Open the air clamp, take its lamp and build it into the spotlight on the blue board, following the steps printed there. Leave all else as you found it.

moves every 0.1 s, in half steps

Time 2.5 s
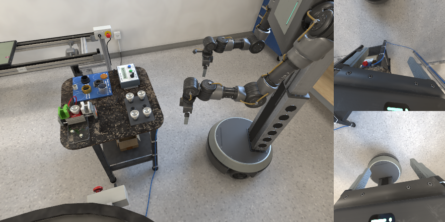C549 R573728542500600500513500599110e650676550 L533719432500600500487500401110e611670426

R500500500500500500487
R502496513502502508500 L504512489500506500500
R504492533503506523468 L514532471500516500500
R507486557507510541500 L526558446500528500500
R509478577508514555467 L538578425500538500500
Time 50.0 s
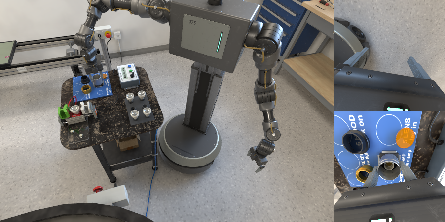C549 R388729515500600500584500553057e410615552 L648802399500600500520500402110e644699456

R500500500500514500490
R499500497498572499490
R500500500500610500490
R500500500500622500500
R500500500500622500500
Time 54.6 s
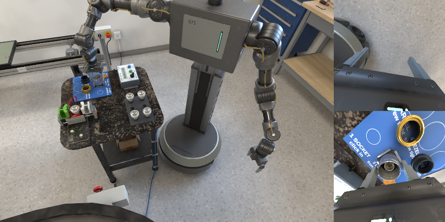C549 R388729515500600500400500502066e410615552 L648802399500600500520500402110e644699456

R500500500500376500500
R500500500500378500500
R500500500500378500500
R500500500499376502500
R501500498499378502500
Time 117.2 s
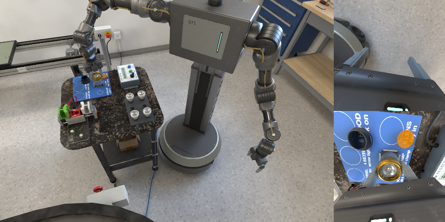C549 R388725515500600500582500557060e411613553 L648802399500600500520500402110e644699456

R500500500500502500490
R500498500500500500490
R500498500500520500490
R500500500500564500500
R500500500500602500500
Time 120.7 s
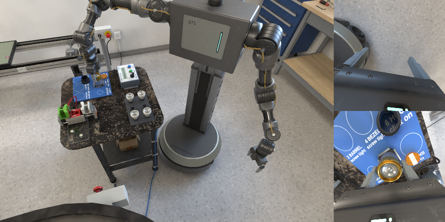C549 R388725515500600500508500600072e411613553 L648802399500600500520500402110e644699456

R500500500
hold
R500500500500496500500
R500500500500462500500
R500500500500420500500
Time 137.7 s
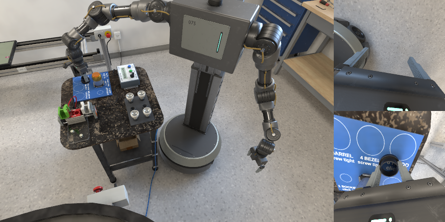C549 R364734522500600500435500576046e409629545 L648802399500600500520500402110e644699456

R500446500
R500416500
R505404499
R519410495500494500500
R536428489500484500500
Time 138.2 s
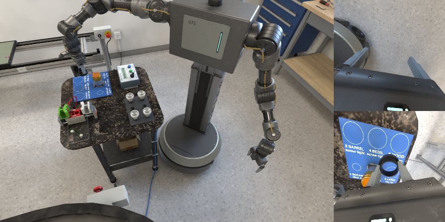C549 R366714522499600500433499574046e410616551 L648802399500600500520500402110e645699456

R567452481501464498500
R588464472499448497500
R593480470498440499500
R581492475498444499500
R559508481500464500500
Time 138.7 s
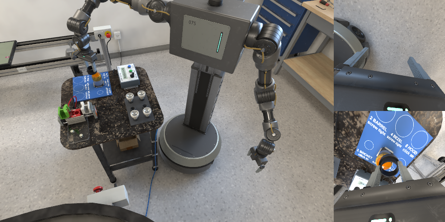C549 R385708516499600500409499540046e413602556 L648802399500600500520500402110e644699456

R536516489501484498500
R517514494
R505506499
hold
hold
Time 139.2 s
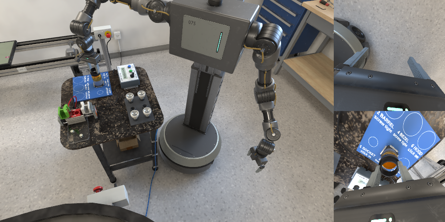C549 R388710515500600500407500537046e413603556 L648802399500600500520500402110e644699456

hold
R500508500
R500516500
R500520500
R500514500
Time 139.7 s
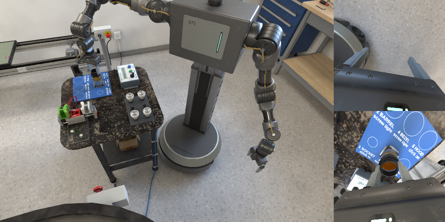C549 R388713515500600500407500537046e412604556 L648802399500600500520500402110e644699456

R500508500
hold
hold
R500506500
R500510500
R500510500
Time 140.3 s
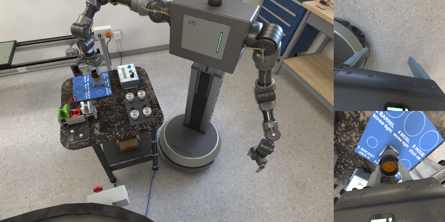C549 R388714515500600500407500537046e412605555 L648802399500600500520500402110e644699456

R500506500
hold
hold
R501500498
R501496498
R501494498
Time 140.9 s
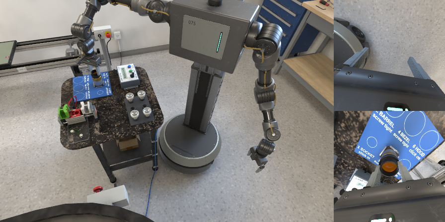C549 R388714515500600501407500537046e412605555 L648802399500600500520500402110e644699456

hold
hold
R500496500
R500498500498500499514
R500500500498500499512
hold
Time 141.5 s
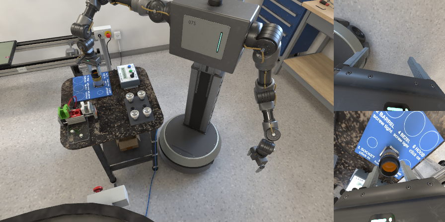C549 R388714515500600500407500537058e412605555 L648802399500600500520500402110e644699456

hold
R500500500
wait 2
R501476498
R503450499
R506418501
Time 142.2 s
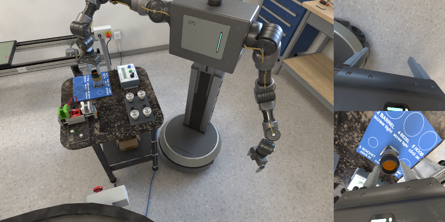C549 R388712514500600500407500537058e413602556 L648802399500600500520500402110e644699456

R516404505e524440527
R537410512
R556428516
R556452518
R544468512
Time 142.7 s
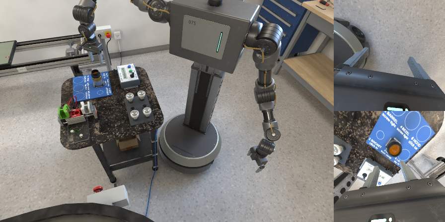C549 R396692517500600500407500537058e419587563 L648802399500600500520500402110e644699456

R524486507
R510496503
hold
R500500500500500500500
hold
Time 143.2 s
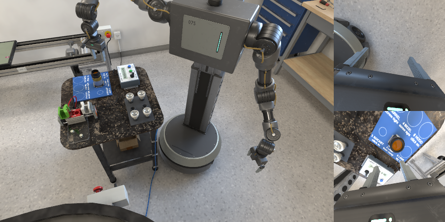C549 R400689518500600500407500537058e421585564 L648802399500600500520500402110e644699456

hold
hold
hold
hold
hold
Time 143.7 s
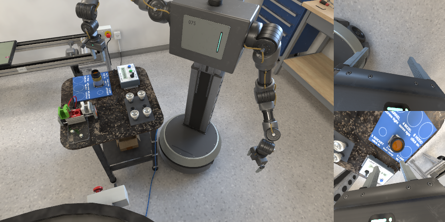C549 R400689518500600500407500537058e421585564 L648802399500600500520500402110e644699456

hold
hold
hold
hold
hold
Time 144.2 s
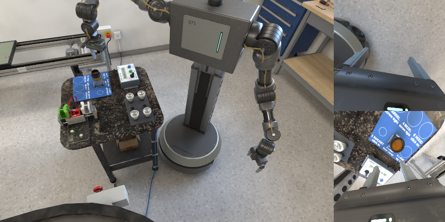C549 R400689518500600500407500537058e421585564 L648802399500600500520500402110e644699456

done
